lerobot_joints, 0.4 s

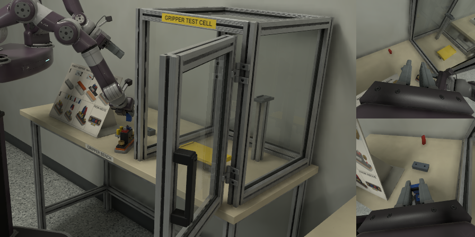R joints -14 58 47 46 86 48 38, 506 89 148, 9 78 -62, 99 -11 -1, 21. L joints -16 -19 57 117 -132 32 -24, 442 174 384, 76 20 -62, 25 -97 0, 24. Torso joints 896. Base. Camera 965 -1600 711, -13 94 -32, 99 16 4
{"right_j1.pos": -13.7, "right_j2.pos": 57.9, "right_j3.pos": 47.3, "right_j4.pos": 46.3, "right_j5.pos": 85.5, "right_j6.pos": 47.9, "right_j7.pos": 37.6, "right_grip.pos": 22, "left_j1.pos": -15.7, "left_j2.pos": -19.1, "left_j3.pos": 56.9, "left_j4.pos": 117.0, "left_j5.pos": -131.6, "left_j6.pos": 32.1, "left_j7.pos": -24.0, "left_grip.pos": 25, "t1.pos": 895.7, "forward.pos": 0.0, "left.pos": 0.0, "turn_left.pos": 0.0}

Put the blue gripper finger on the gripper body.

{"right_j1.pos": -12.6, "right_j2.pos": 58.4, "right_j3.pos": 47.5, "right_j4.pos": 46.1, "right_j5.pos": 85.1, "right_j6.pos": 48.4, "right_j7.pos": 36.9, "right_grip.pos": 0, "left_j1.pos": -15.7, "left_j2.pos": -19.0, "left_j3.pos": 56.9, "left_j4.pos": 117.0, "left_j5.pos": -131.6, "left_j6.pos": 32.1, "left_j7.pos": -24.0, "left_grip.pos": 25, "t1.pos": 895.7, "forward.pos": -0.1, "left.pos": 0.0, "turn_left.pos": 0.0}
